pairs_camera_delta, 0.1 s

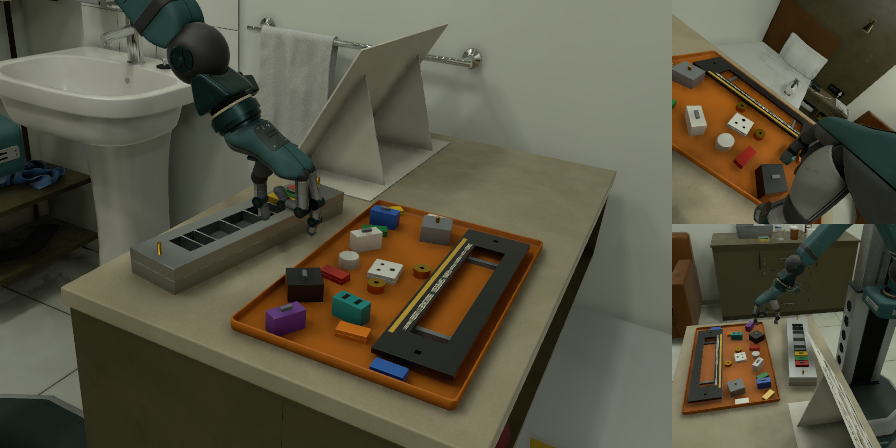R -64 -7 889, 0 86 51, 86 27 -44, 39, tips 15 10 124, 15 84 125, 6 44 74. Base. Camera 475, 6 -90 -43

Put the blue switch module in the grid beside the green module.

position x=+28 y=-9 z=+26 rotation rx=+1.6 ry=-0.4 rz=-1.3 thumb thumb_x=+0 thumb_y=+0 thumb_z=+0 index index_x=+0 index_y=+0 index_z=+0 middle middle_x=+0 middle_y=+0 middle_z=+0
